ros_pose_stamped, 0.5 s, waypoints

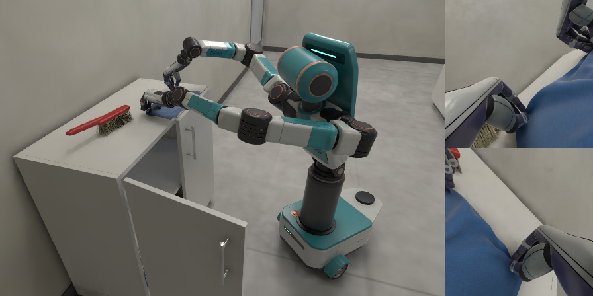R 502 -584 822, -1 0 -100, 83 -56 0, 0, tips 18 37 123, 21 51 119, 4 50 120, -12 51 118, -26 54 107. L 662 -421 823, 32 -51 -80, -42 68 -60, 0, tips 17 -37 123, 21 -51 120, 4 -51 120, -12 -52 117, -26 -54 106. Camera 909 730 1350, -38 -75 -54, -89 46 0
right_pose: {position: {x: 0.5019, y: -0.5841, z: 0.8218}, orientation: {x: -0.883, y: -0.470, z: 0.003, w: 0.001}}
right_gripper: {position: 0.0000}
right_thumb: {thumb_x: 0.0184, thumb_y: 0.0370, thumb_z: 0.1228}
right_index: {index_x: 0.0207, index_y: 0.0506, index_z: 0.1193}
right_middle: {middle_x: 0.0044, middle_y: 0.0502, middle_z: 0.1197}
right_ring: {ring_x: -0.0122, ring_y: 0.0515, ring_z: 0.1176}
right_little: {little_x: -0.0260, little_y: 0.0539, little_z: 0.1068}
left_pose: {position: {x: 0.6617, y: -0.4215, z: 0.8228}, orientation: {x: -0.262, y: 0.912, z: -0.303, w: 0.088}}
left_gripper: {position: 0.0000}
left_thumb: {thumb_x: 0.0174, thumb_y: -0.0371, thumb_z: 0.1230}
left_index: {index_x: 0.0207, index_y: -0.0515, index_z: 0.1196}
left_middle: {middle_x: 0.0041, middle_y: -0.0512, middle_z: 0.1195}
left_ring: {ring_x: -0.0124, ring_y: -0.0517, ring_z: 0.1171}
left_little: {little_x: -0.0260, little_y: -0.0535, little_z: 0.1064}

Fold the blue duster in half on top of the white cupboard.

right_pose: {position: {x: 0.5010, y: -0.5859, z: 0.8218}, orientation: {x: -0.882, y: -0.470, z: 0.002, w: -0.001}}
right_thumb: {thumb_x: 0.0186, thumb_y: 0.0392, thumb_z: 0.1217}
right_index: {index_x: 0.0202, index_y: 0.0484, index_z: 0.1186}
right_middle: {middle_x: 0.0042, middle_y: 0.0495, middle_z: 0.1192}
right_little: {little_x: -0.0260, little_y: 0.0538, little_z: 0.1070}
left_pose: {position: {x: 0.6608, y: -0.4232, z: 0.8248}, orientation: {x: -0.262, y: 0.912, z: -0.304, w: 0.089}}
left_thumb: {thumb_x: 0.0178, thumb_y: -0.0396, thumb_z: 0.1223}
left_index: {index_x: 0.0205, index_y: -0.0483, index_z: 0.1183}
left_middle: {middle_x: 0.0045, middle_y: -0.0508, middle_z: 0.1194}
left_ring: {ring_x: -0.0124, ring_y: -0.0516, ring_z: 0.1170}
left_little: {little_x: -0.0261, little_y: -0.0542, little_z: 0.1069}
